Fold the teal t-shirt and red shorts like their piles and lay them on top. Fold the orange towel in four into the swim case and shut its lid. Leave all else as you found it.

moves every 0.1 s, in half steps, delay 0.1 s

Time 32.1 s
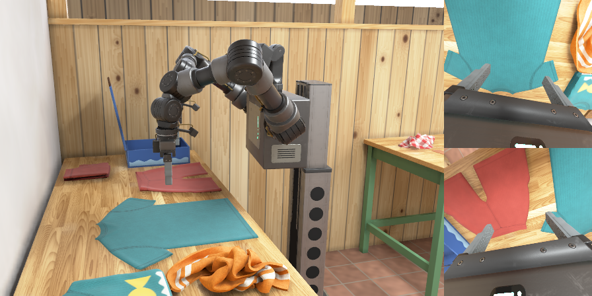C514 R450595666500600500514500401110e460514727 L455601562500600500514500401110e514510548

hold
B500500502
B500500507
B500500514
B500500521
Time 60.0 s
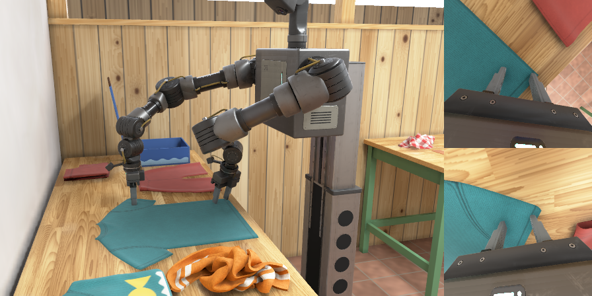C514 R412646627500600500474500597051e445544666 L496645630478595522570500571050e490565559

L500506500
hold
hold
R500506500500500500493 L500506500500500500494
L499506498
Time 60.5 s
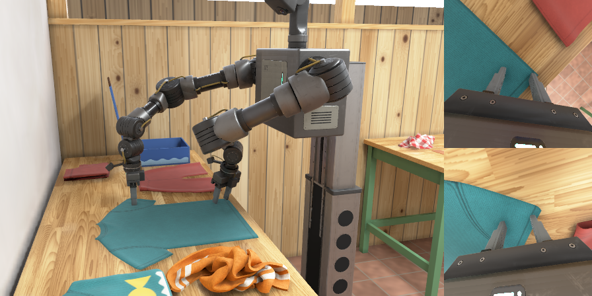C514 R412646627500600500474500597051e445544666 L496645630478595522570500571050e490565559

hold
R500506500
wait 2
R502506499500500500494 L496506498500500500493
R502506496 L495506496
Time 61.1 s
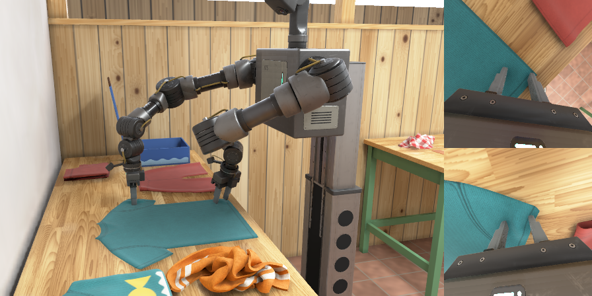C514 R412646627500600500474500597039e445544666 L496645630478595522570500571039e490565558

R501506494500500500493 L494506494497500499493
R501506494 L493506493
R501506494499500498494 L494506494500502500494
R502506492 L493506493
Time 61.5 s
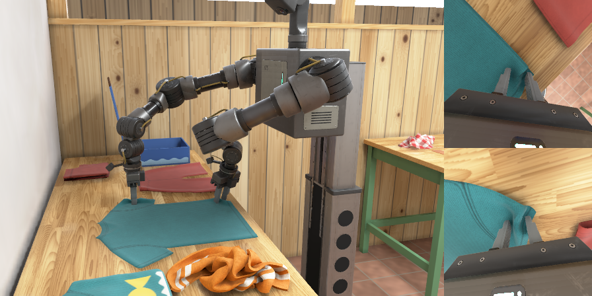C514 R412646626500600500474500597031e445544666 L495645630478595522570500571031e490565558

R502506492500500500493 L493506493500500500493
R502506492 L492506491
R501506494500500500494 L493506493498500501493
R500506493 L493506493
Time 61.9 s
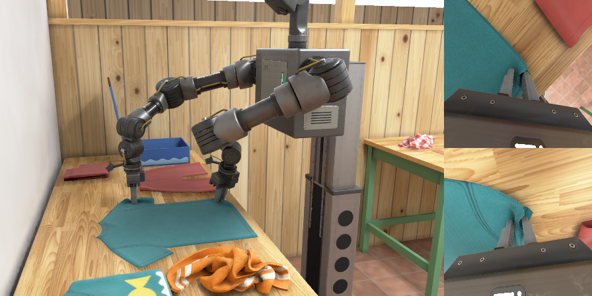C514 R412646625500600500474500597014e445544664 L494645629478595522571500571014e489564556

R502506492499500498495 L494506494500500500496
R502506492 L494506494
R503506493500500500495 L494506494499500498495
R503506493 L493506493
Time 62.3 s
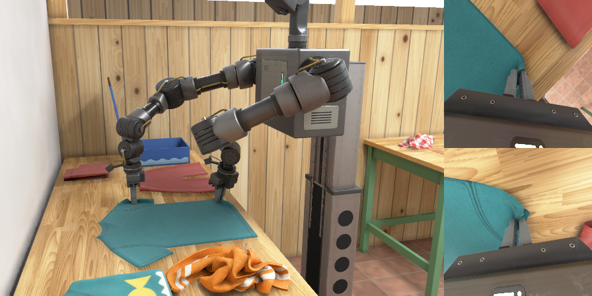C514 R413646624500600500474500597007e445544663 L493645628478595523571499571008e489564555

R503506493 L493506493
R503506493 L493506493
R501506494
hold
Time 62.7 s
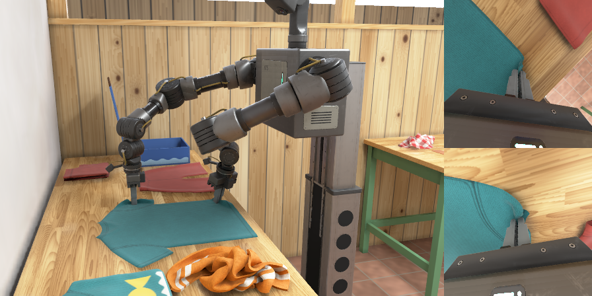C514 R413646622500600500474500597004e445545663 L492645627478595522571499571003e489564554

hold
hold
R502498496498500501500 L497504495503490501500
R503488493497500502500 L498500494504480499500
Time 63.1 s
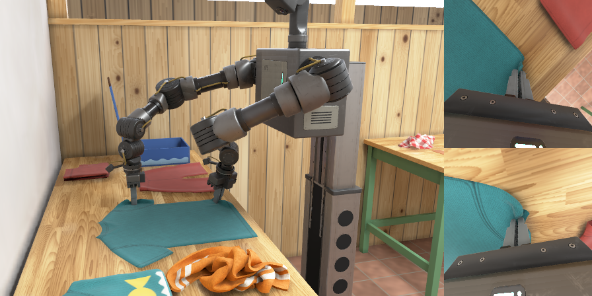C514 R413646622499600500474500597004e445544663 L492645627478595523569499572003e489564554

R502480492497500502500 L500496493506476498500
R502476492498500504500 L502492496509476499500
R502472489498500504500 L502490496511476498500
R504470488498500504500 L502488496511476498500
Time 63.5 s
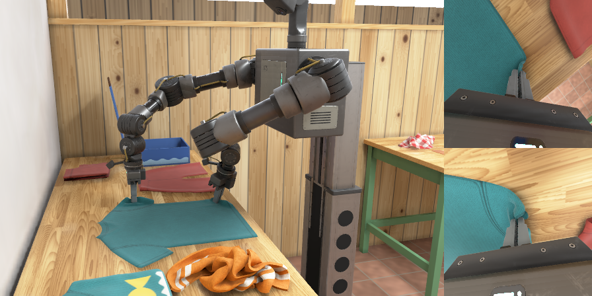C514 R414641620497600498474501597004e444541666 L492644626475594524556494583003e489566551

R506470487498500504500 L503488493511474498500
R505470485498500504500e496476505 L503488493511474498500
R506468480497500502500 L503488493511474498500
R508468476497500502500 L503488491509474496500
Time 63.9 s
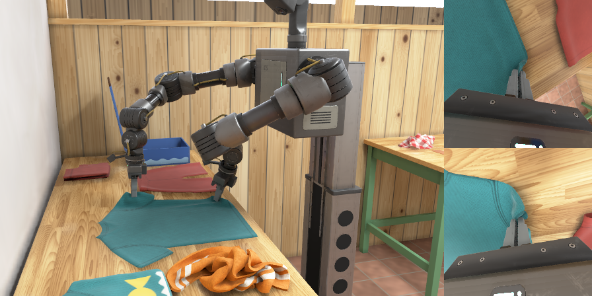C514 R414635617494600496474502597004e444537667 L492641624472592526539486591003e490568549

R510470472498500504500 L504488488511474495500
R510470467498500504500 L504488488512472497500
R509472463498500504500 L504488488512472497500
R509474463498500504500 L505490485512472497500e497496485
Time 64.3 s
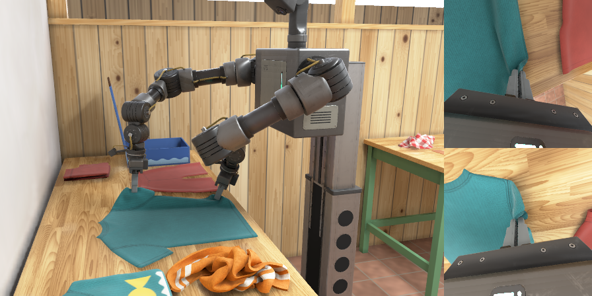C514 R416629610492599494474504596004e443534665 L493639622469591528520477595003e491570545

R509476463496500505500 L503490483512474497500e491484487
R511478459496500505500 L503490483514474496500e493488483
R512482456498500504500 L505492482513474494500e500500481
R510486457498500504500 L505494482511474495500e499498484
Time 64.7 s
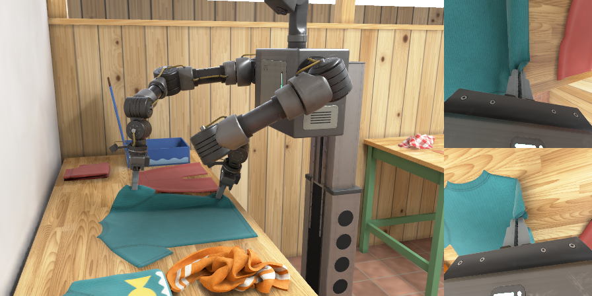C514 R419624602488599492474505596004e443532661 L494637618466589530501468595003e490568541

R507492471 L505496489508484497500e497494492
R503498491498500501500
R501500502
hold
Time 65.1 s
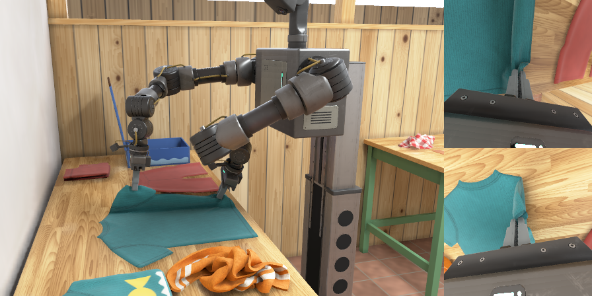C514 R419623598487599491474505596004e443531659 L495636617465588531494465593003e490567541

hold
L499500498
hold
hold
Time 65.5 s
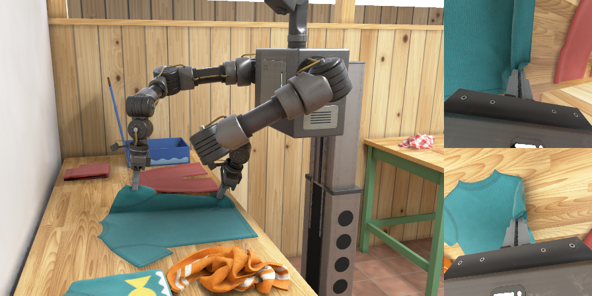C514 R419623598487599491474505596004e443531659 L494636617465588531494465593003e490567540

hold
R505500482498500501500 L503498493506488498500
R511500462498500504500 L505498485512478497500
R514504452498500504500 L506500480516474495500
